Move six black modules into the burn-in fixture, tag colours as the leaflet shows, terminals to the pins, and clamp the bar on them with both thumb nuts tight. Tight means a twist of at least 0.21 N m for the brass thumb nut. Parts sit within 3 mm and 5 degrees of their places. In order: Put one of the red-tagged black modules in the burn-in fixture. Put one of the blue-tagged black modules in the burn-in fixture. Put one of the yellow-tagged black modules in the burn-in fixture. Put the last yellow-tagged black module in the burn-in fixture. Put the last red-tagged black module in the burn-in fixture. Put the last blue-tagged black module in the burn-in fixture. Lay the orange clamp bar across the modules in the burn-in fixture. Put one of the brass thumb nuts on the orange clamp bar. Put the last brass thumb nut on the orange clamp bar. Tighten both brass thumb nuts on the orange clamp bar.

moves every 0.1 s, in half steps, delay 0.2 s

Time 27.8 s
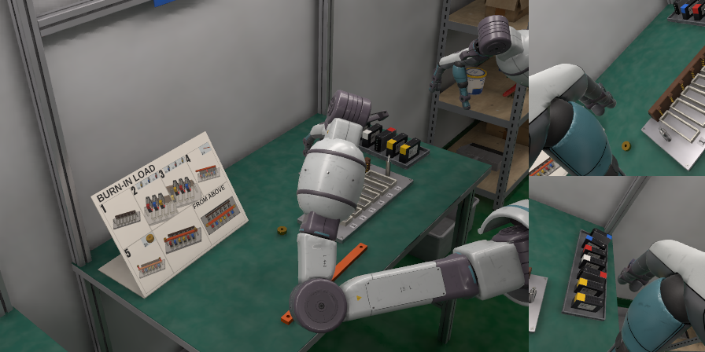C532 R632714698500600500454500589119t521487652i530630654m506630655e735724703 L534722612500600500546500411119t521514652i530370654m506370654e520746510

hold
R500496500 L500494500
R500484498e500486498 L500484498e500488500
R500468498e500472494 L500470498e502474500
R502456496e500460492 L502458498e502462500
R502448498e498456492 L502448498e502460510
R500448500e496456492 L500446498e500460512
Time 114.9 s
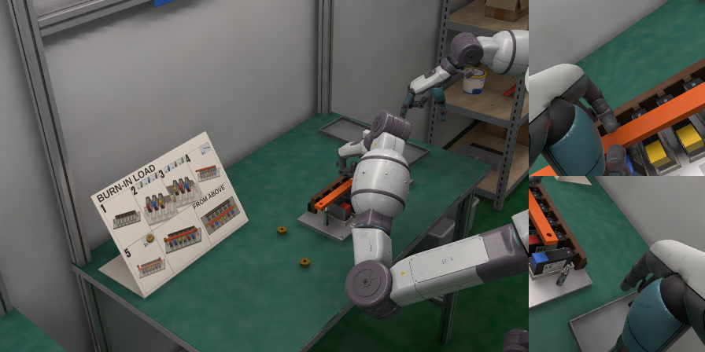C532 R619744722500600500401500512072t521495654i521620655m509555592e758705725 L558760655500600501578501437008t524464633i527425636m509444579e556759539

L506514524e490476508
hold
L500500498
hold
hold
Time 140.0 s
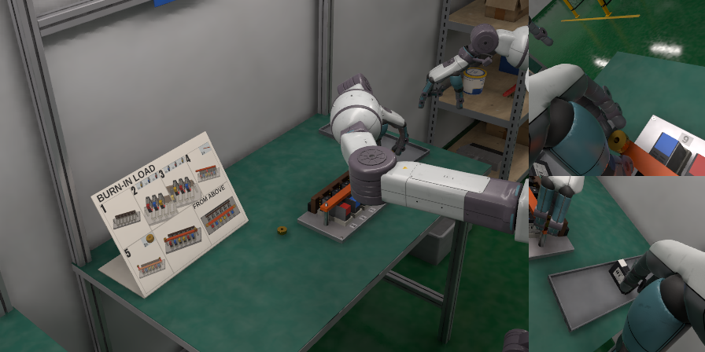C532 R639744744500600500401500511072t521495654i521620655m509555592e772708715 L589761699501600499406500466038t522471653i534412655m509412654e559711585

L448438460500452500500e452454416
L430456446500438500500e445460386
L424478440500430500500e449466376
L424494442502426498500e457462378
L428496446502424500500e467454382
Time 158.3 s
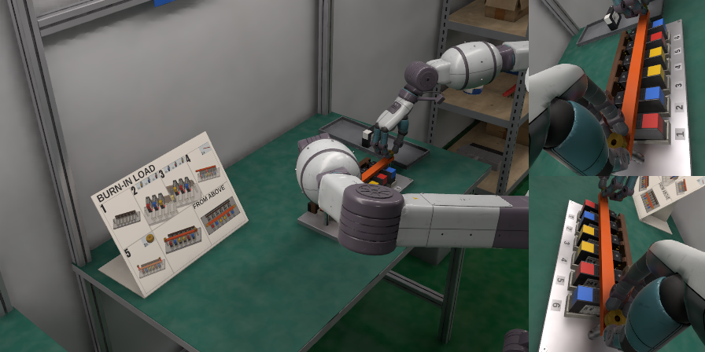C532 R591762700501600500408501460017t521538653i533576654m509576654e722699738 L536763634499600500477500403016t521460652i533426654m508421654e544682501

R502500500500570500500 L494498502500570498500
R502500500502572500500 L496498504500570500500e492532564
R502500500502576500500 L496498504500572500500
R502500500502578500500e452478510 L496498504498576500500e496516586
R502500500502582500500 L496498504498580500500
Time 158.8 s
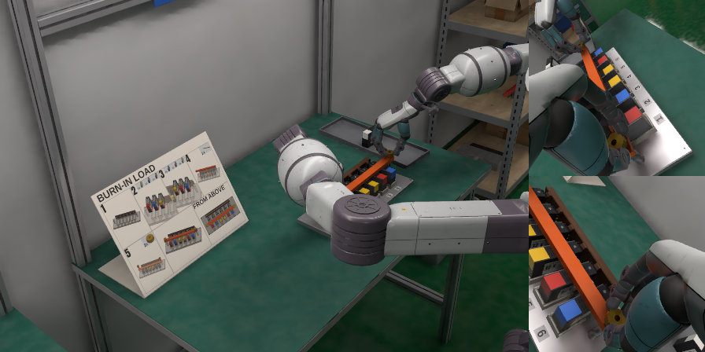C532 R591762699501600500402501522017t522539652i533576654m509576654e724700738 L535762634500600501425500433016t522460652i533426654m508422654e541696511

R502500500502590500500t501519494i499489496 L498498506498588502500e504504600
R502500500502598498500e382462509 L498498506498594502500
R502500502502604498500e366458503 L498498506498600502500
R500500502502606498500e360462495 L500498508498602502500t498485496i499505499m500511496
R502500500502610496500e360468487 L502498508496596502500t499495499i500502500m500504499e518478590
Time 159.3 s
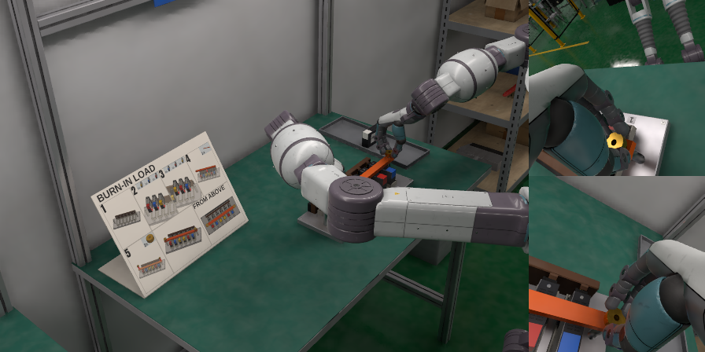C532 R591762699500600499448501586016t522539652i534576654m509576654e705693740 L534763634500600502400500505016t522460652i533426654m508421654e541699533

R502500500502610496500t500515496i498493498m500492497e372474481 L502498508496580502500t500501500i500499500m500499500e518460570
R502500500502600496500t500505499i499498499m500497499e396464478 L502498506498548502500e512466542
R502500500502582496500t500500499i500501500m500501500e420450476 L502498504498518502500m500499500
R502500500502548496500t500500499 Lt499500500i499500500m500499500
Rt500501500i500501500m500502500e484482494 Lt499503500i499498500m500497500
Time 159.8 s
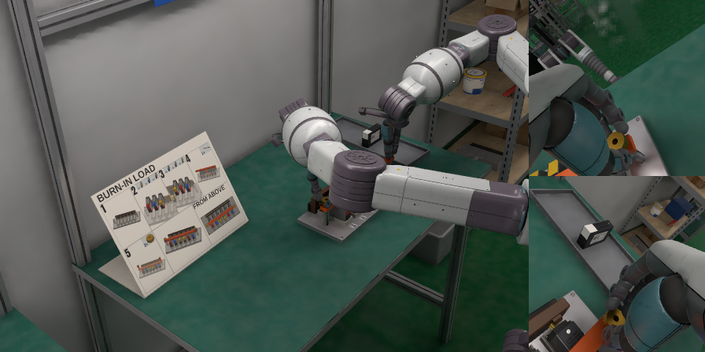C532 R591762700499600499539501592018t522537653i534576653m509575654e674685737 L534762635501600501424500565020t523462653i534423654m508420654e544693551

R502500502500502498500t500501500i500501500 Lt499507500i500492500m500493500
Rt500499500i500503500m500503500 L502498502t499509500i500489500
Rt500495500i500507500m500509500 Lt500506500i500490500m501496500
Rt500493500i500508501m500509500 Lt500502500i500496500m501499500
Rt500493500m500507500 Li500501500
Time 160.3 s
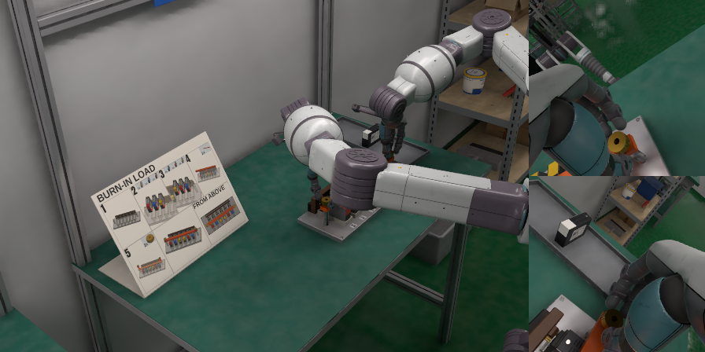C532 R591762700500600500552500586025t522534653i534580654m509579654e668680735 L535762635500600500424500565036t521470653i533414654m508413655e545693552

Rt500498500
R498498502500492500500i499501500 L500496500500494500500
R498492504500478500500 L502488500500478500500
R498492504500456500500 L502484500500456500500e494496472
R500494502500432500500 L500490498502434500500e488500452
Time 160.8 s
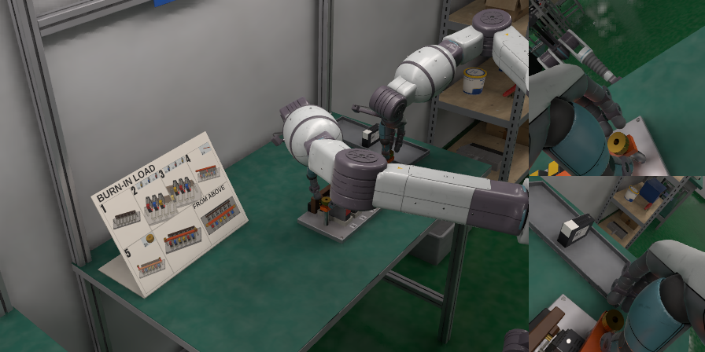C532 R591762700501600500548500588038t522528653i534587655m509587654e668680735 L534762635500600500422500563038t521471653i533413654m509413655e545693552

R500498500500412500500e580506516 L500496496502414500500e482506432
R502500500500400500500 L502502496502400498500e482508410
R500498498498392502500 L502498498502394498500
R502500498498394502500 L502498498502394498500e491494388
R504500500498398504500 L502498498504398498500
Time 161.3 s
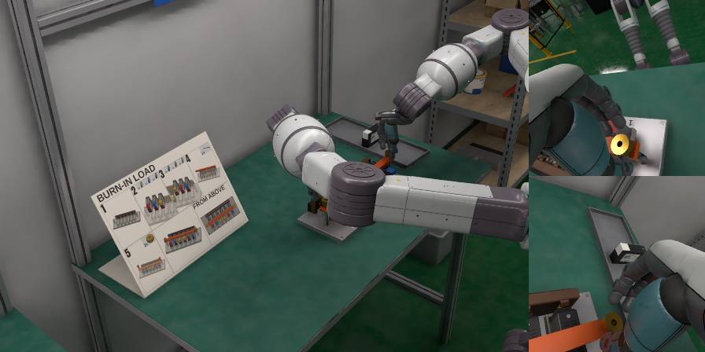C532 R590761700502600500478500598038t522528653i533587654m509587654e684681738 L535760635499600499400499497037t521471653i533413654m509413655e542693538

R502498502498404504500e628552497 L502498500504406500500e502474398
R502500502498410504500 L502502498504412500500
R500500500498416504500 L500498500504418500500e510456422
R500502502498422504500 L500500500504422500500e516444438
R500500502496424502500 L502498500504426500500
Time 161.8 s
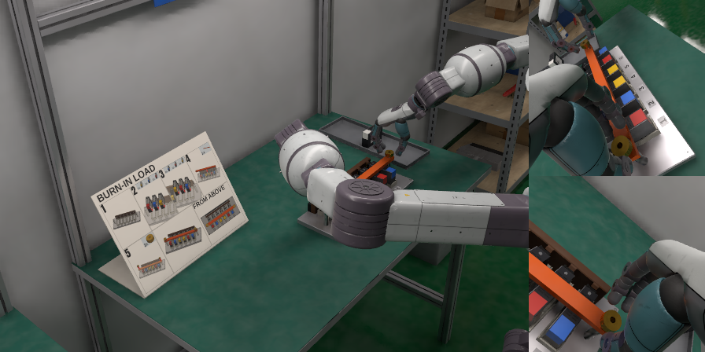C532 R591761700502600502411501545038t522528653i533587654m509587654e715693739 L535760635499600498438498421037t521471653i533413654m509413655e542687513

R500502502496432502500 L504502500504432500500e522418472
R498498502496442502500 L502498500504442500500
R500500502498448502500 L500500500502448502500
R500502502498448500500 L500502500500450502500e538384538
R500502502498450500500 L502500502500452502500
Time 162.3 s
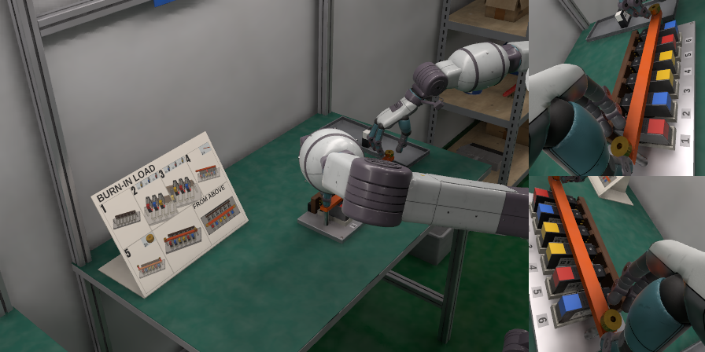C532 R591761700500600501401500485038t522528653i533587654m509587654e725698737 L536760635500600500494500400037t521471653i533413654m509413655e547669504

R500500502498456500500 L502498502500456502500
R500500500498462500500e482502504 L502498500500462500500e550404562
R500500500498464500500 L500498498500464500500e532444538
R498500498498464498500 L498502496500464502500e508488512
R496498498500462500500 L498502498500464502500e488518490
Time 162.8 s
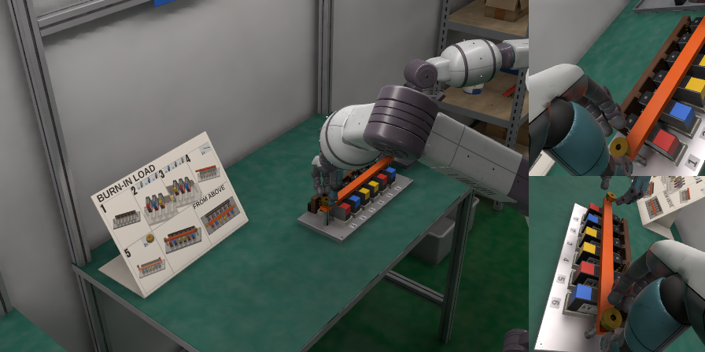C532 R591761700499600501415500447038t522528653i533587654m509587654e722698738 L536760636501600500534500406037t521471653i533413654m509413655e558640518

R498500498500456498500 L498502500500456500500e472548478
R500502500500440498500 L500500502500440500500e462570478
R500502502500424498500 L500500502500424502500
R498502502500410498500 L498500502500410502500
R498502502500398498500 L502500504498398502500e506492592
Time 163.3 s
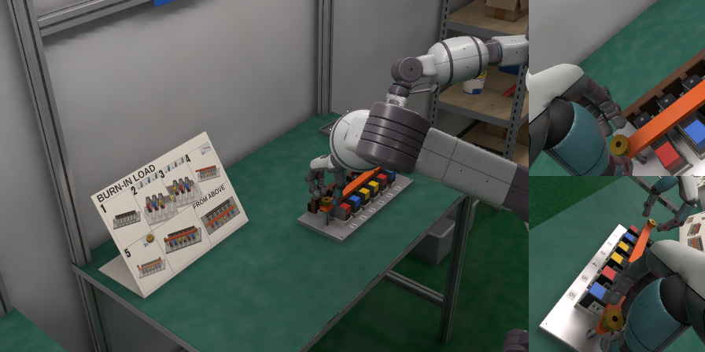C532 R591761700499600501447500415038t522528653i533587654m509587654e713695739 L536760635501600500571500430037t521471653i533413654m509413655e554647516

R500504502500390498500e380478497 L502500504498390500500e513486614
R498506500502388498500 L500500502496388500500
R498510498502402496500t500503500i500497500m500497500e396484490 L500504500496390500500e492548598
R498512498502428496500t500507500i500493500m500493500e422490490 L502510500496390500500i500499500
R498506500502458496500t499510500i500490500m500491500e454492492 L502512498496404500500t500497500i500503500m500504500e494556580
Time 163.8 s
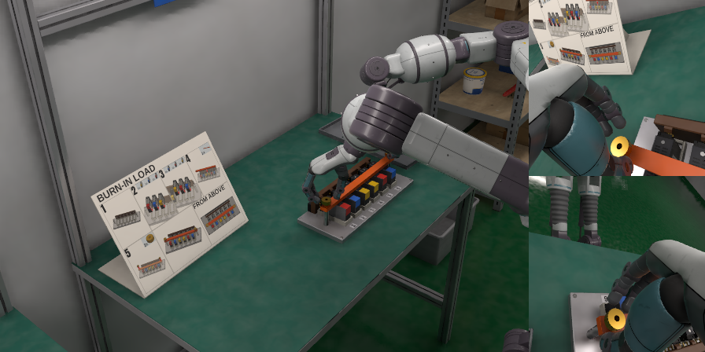C532 R591762700497600499537500407038t522528653i533587654m509587654e688691740 L535760636501600501599499517037t521471653i533413654m509413655e554648536

R502502502504482496500i500493500 L504508502496428500500t500494500i500507500m500507500e500536560
Rt500504499i500498499m500499499 L506508500496458500500t500491500i500510500m500510500
R502500500502500500500t501510497i499496498m500497498 L504504500496482498500t500490500i500510500m500505500
Rt502514495i499495498m500494497 Lt500497500i500504500m500505500
Rt502513496 Lt500501500i500500499m500502499
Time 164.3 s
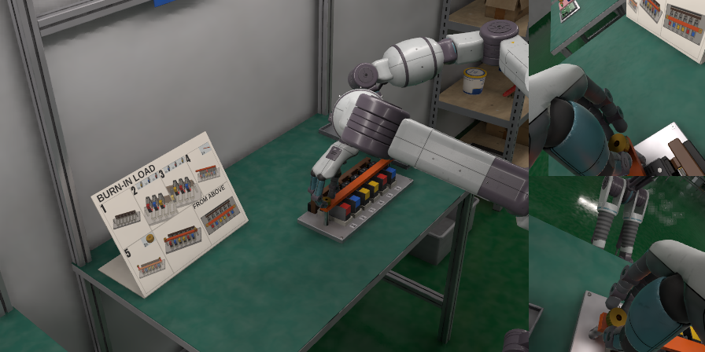C532 R590763700499600500561500420021t521537653i534578654m509580654e677689738 L535762635500600501568500573022t522464653i533421655m509421655e552660552

Rt502515495i499494498m499493497 Lt501492497i499504498m500506497
R502498500500516500500t502517495i499493498m499492497 L502502500500518500500t502483495i499508498m499509496
R502498500500540500500t502515496i499494499m500493498 L502500500500544500500t501485495i499507498m499508497
R502498500500568500500t502516495i499493498m500492497e562508508 L502500500500574500500t501485496e480508432
R502498500500590500500 L502500500500598500500t501483495i499508498m500509497
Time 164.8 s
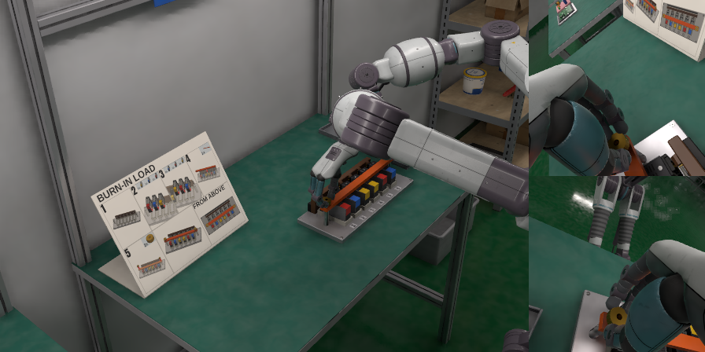C532 R590763700499600500554500416018t521540652i533577654m508579653e678690738 L535762635501600500574500567018t522462653i533424654m509423654e552660552

R500500500500602502500t502519494i499491497m499489496 L500500498502610500500t502481494i499509497m500510496
R500498500500606502500m500490497e614518503 L500500500502612500500t502480494m500510496e487498384
R500498500498604502500 L500500500504610498500e491504380
R500500502498598504500 L500500500504606498500
R498500502500590504500 L500500500504596498500e496516402
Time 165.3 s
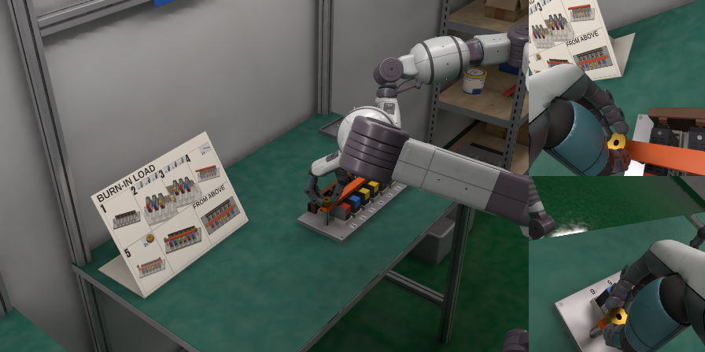C532 R591763700501600501473502404017t522540652i534577654m509578653e699693740 L535762635500600498599500483017t521462652i534425654m509423654e548661530

R498500502500578504500 L500500500504584498500
R498498502500570504500 L500500502502576498500e504502448
R498498502500564502500 L500500502502570498500
R498498504500556502500 L498500502502560498500
R498500504500550502500 L498500502502552498500
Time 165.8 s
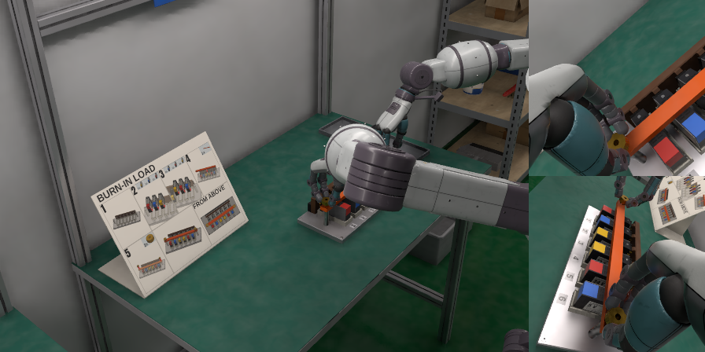C532 R591763700501600501415501447017t523539652i534577654m509577653e720698739 L535762635499600498556499417017t521461652i534425654m509423654e548663508

R498500504500546502500 L498500502502550498500e496516488
R498498504500546502500 L500500504502550498500e494522488
R498500504502548502500t499520494 L500500504500550498500
R498500504502550500500 L500500504500552498500
R496500504502550500500 L500500502500556498500
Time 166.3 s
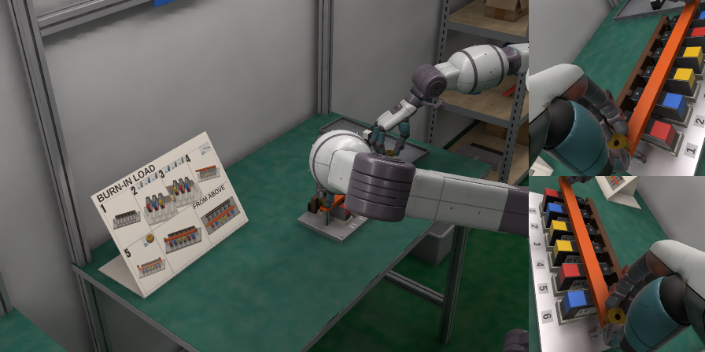C532 R591763700500600500401500489017t523539652i534577654m509577653e725700737 L535762635499600500512500401017t521462653i534425654m509424654e548665504

R496500504502550500500 L500500502500556498500e482580504
R498500504502556500500 L500500504500562498500
R498500506502568500500 L500500504498574500500e486564540
R498500506502578498500e430474510 L500502504498584500500
R498500506502588498500 L500502504498594498500
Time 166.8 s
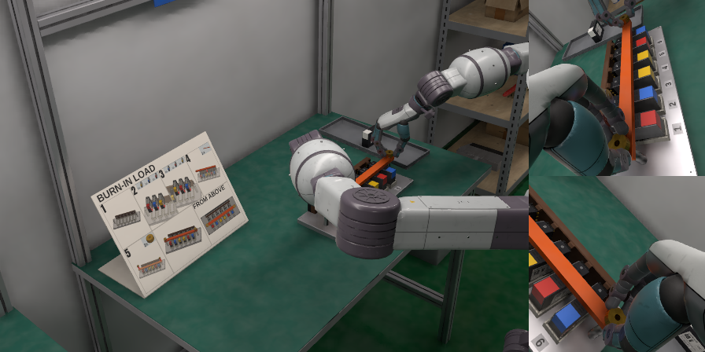C532 R591763700500600500407500537017t523539653i534576654m509576653e722698738 L535762635499600501460500408017t522462653i534425654m509424654e543686503

R498500506502596498500e384454509 L500500504498602498500e492540604
R498502506502600498500t499521493i498493498m499493497 L502502504496610500500e497526620
R500500506502604496500e362460493 L502500504496614500500e505510628
R500500506502606496500 L502500504496614500500
R500500506502606494500t499519493m500494497e378478483 L502500504496614502500t501481494m500507497e517490612
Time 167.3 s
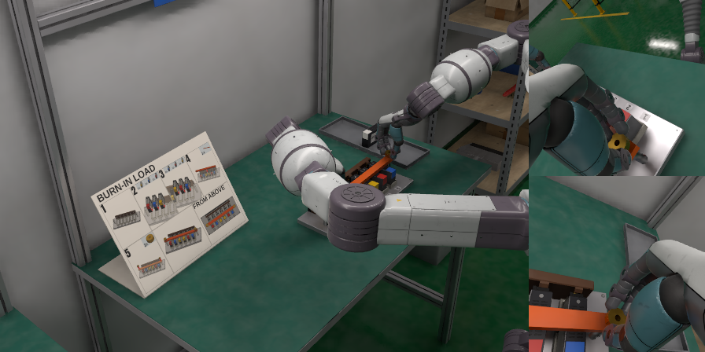C532 R590763699499600498465501593017t522538653i534576654m509576653e698691740 L535762635500600502403500475017t522462653i534425654m509424654e541698524

R500500506502596494500t500509497i500498499m500497499e398482482 L504500502494604504500t500492498i499504499m500503499
R502500504502584494500t501500500i500501500m500500501e418462478 L504500504494590504500t500501500i500501500m500501500e520464578
R502500502502556496500i500502500m500501500e446460482 L504500502494560502500i500499500m500499500e516458552
R502498502502524496500t502501500i500502500 L502500502496528502500t499501500
Rt502501500i500502501m500501500 Lm500498500
